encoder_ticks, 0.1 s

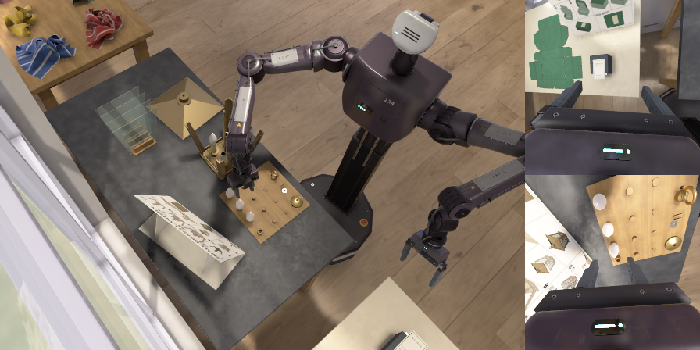R joints 72 48 -90 83 -66 -4 53, 529 -236 194, 7 17 -98, -94 35 0, 52. L joints -2 120 -6 126 -54 -7 110, 450 425 397, 41 22 -88, -27 -90 -35, 110. Torso joints 943. Base. Camera 1126 221 1725, -40 -26 -88, -64 77 7
2871,2598,1023,2991,1293,2008,2649,52,2022,3408,1978,3480,1428,1965,3301,110,943,0,0,2048

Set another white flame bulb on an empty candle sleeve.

2831,2516,1011,2916,1341,1985,2646,52,2023,3409,1978,3481,1428,1965,3301,110,943,0,0,2048
